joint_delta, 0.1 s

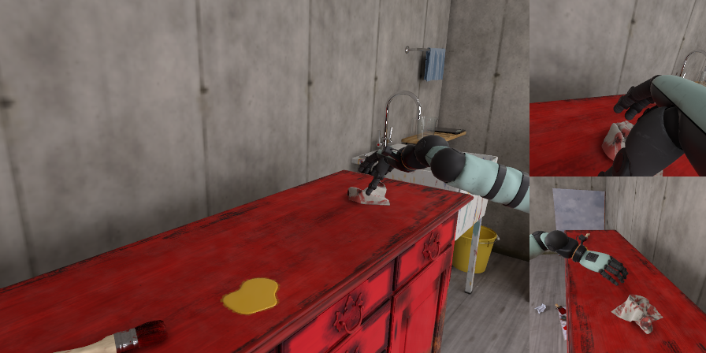R joints -27 32 84 66 -39 3, 672 103 1043, 58 7 -81, 60 -71 37, 86, tips 15 -4 125, 25 96 126, 5 98 125, -15 99 121, -38 93 107. Torso joints 485. Base. Camera 131 1079 1360, 67 -69 -27, -72 -69 -1

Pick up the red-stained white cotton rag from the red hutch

R540483521486511510498t500503500i500498500m500498500r500500500l499502499
